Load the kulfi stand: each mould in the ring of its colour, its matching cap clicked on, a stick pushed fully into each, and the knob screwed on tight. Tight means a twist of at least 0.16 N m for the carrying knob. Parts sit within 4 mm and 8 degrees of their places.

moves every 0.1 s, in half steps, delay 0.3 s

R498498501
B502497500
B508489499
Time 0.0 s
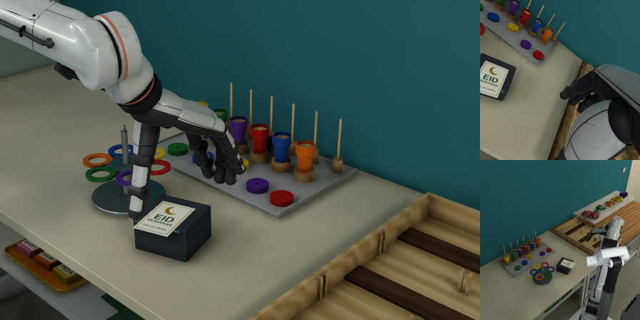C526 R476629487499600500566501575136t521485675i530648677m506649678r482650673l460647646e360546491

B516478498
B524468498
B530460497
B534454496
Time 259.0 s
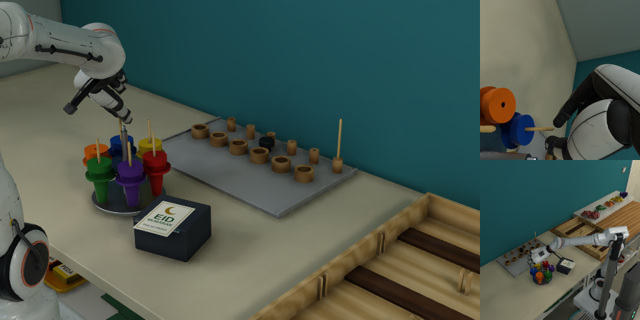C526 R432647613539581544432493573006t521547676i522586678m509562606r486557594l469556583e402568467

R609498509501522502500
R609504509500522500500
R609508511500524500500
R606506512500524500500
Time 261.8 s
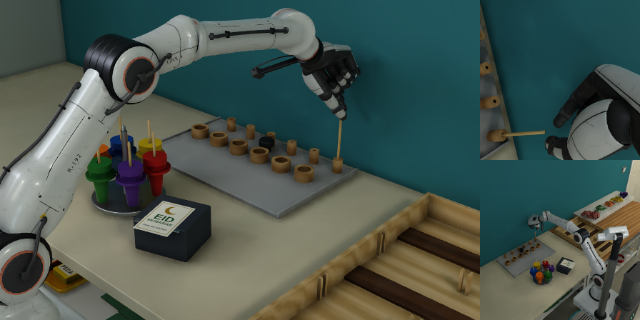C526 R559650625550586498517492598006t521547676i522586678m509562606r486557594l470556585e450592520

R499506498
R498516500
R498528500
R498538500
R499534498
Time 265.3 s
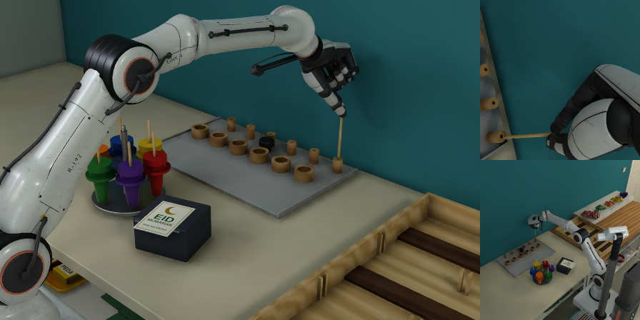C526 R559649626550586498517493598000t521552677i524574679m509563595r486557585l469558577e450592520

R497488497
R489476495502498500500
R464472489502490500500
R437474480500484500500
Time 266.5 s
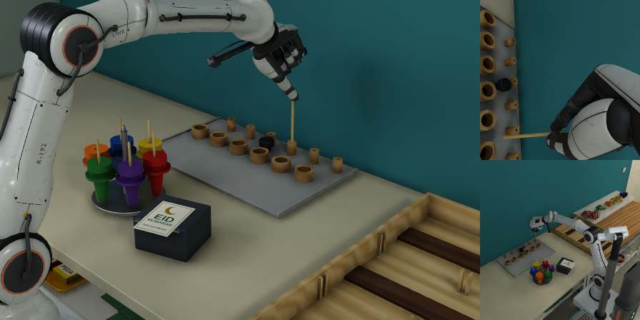C526 R526636619550585513489491599000t521553677i523575679m509563594r486558584l469558576e431575504

R396468480497474503500
R396470480497472503500
R396470478499472504500
R395468476499472504500
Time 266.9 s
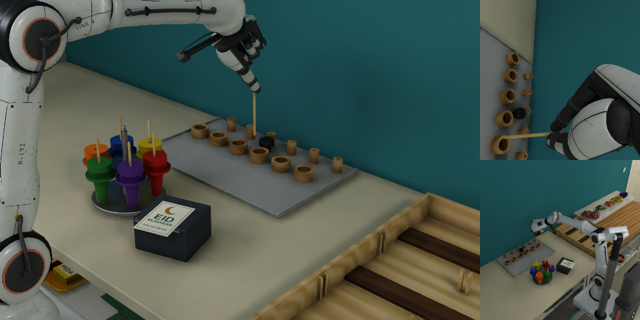C526 R503630615547586523469492595000t521553677i523575679m509563594r486558584l469558576e420570494

R395468476497472503500
R394470478497472503500
R398472479497474503500
R399472477499472504500
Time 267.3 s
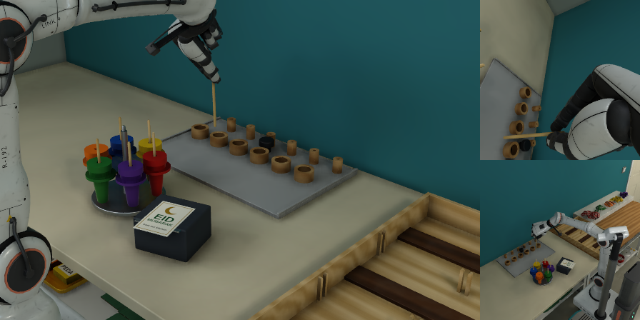C526 R477622611540586533448492585000t521553677i523575679m509563594r486558584l469558576e408567481

R399470475499472504500
R397466474497472503500
R392466477497472503500
R391468481497472503500
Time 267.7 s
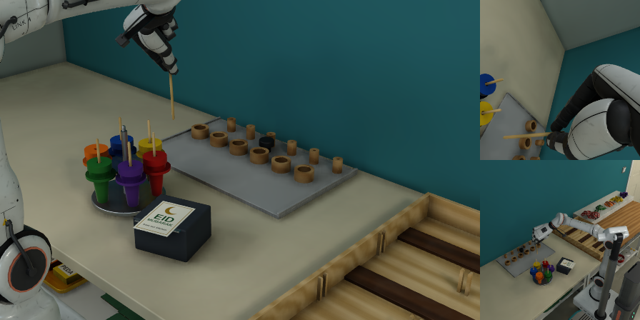C526 R457617607534585539434492574000t521553677i523575679m509563594r486558584l469558576e403567475

R395480482497474503500
R405496483499474504500
R421528484499478504500
R442560485499484504500
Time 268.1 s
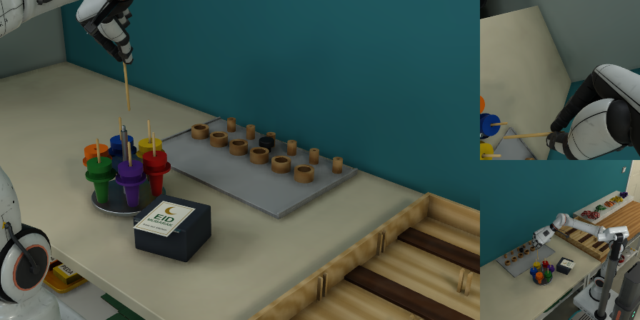C526 R430610602525586545419493558000t521553677i523575679m509563594r486558584l469558576e399568465

R466574489
R489570493500496502500
R499554496
R503536497
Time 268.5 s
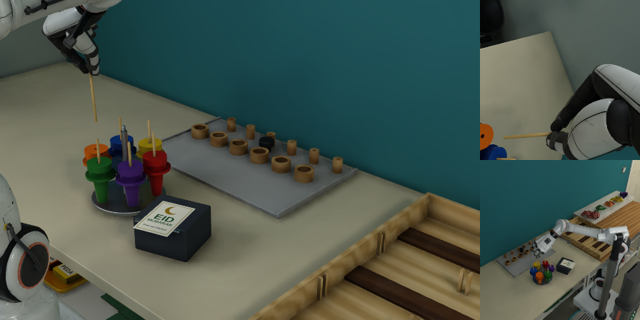C526 R416621600518586547413492548000t521553677i523575679m509563594r486558584l469558576e398569460

R503516497
R502504499
hold
hold
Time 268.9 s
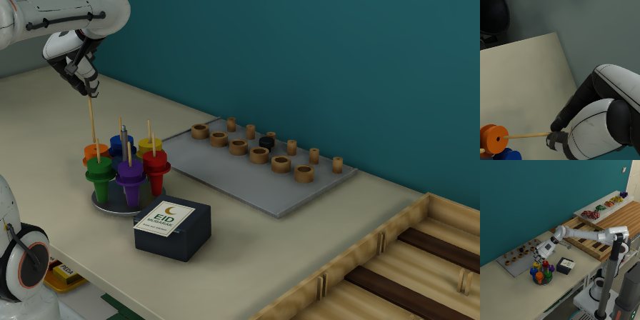C526 R416629599518586547412492547000t521553677i523575679m509563594r486558584l469558576e398569460

hold
R500498498
R502502500
R503508503498500501500
R505514503
R504516501
R502522499
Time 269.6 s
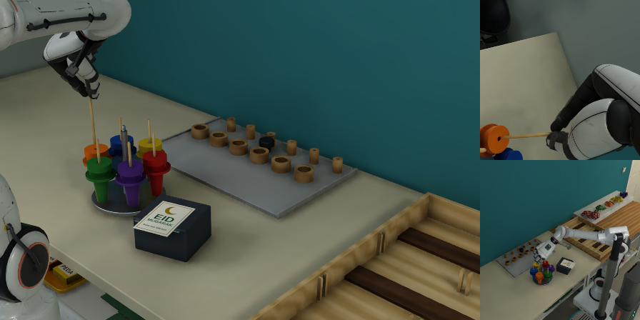C526 R417630599517587547412492547000t521553677i523575679m509563594r486558584l469558576e398569461

R502526499500500500500
R502534499
R500544500
R500552498
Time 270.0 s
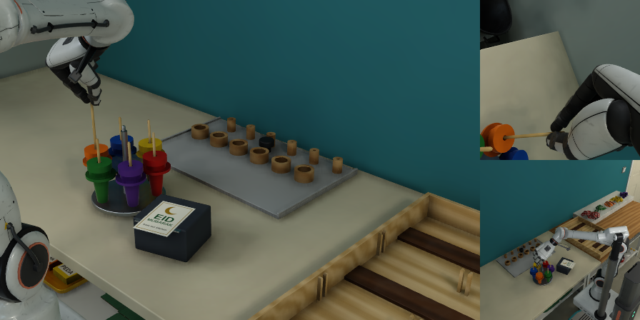C526 R417635600517587546412492547000t521553677i523575679m509563594r486558584l469558576e399569463

R501556496
R501550496
R500540498
R502526499
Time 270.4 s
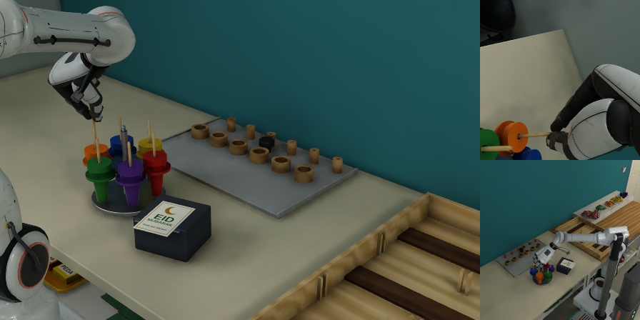C526 R417645600517587546412492547000t521553677i523575679m509563594r486558584l469558576e400568464

R500516498
R500510498
R500504498
hold
